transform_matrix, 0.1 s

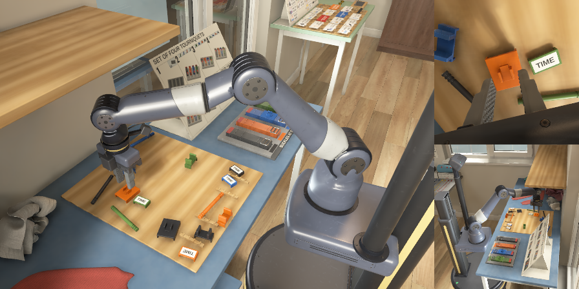R 603 272 60, 0 0 -100, -98 21 0, 31. Base. Camera 138 769 698, 28 -73 -63, -93 -37 0
matrix: -0.210 -0.978 0.000 0.603 -0.978 0.210 -0.004 0.272 0.004 -0.001 -1.000 0.060; gripper: 0.031
base: 0.000 0.000 0.000

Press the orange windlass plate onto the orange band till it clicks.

matrix: -0.208 -0.978 -0.002 0.604 -0.978 0.208 -0.005 0.274 0.005 0.001 -1.000 0.055
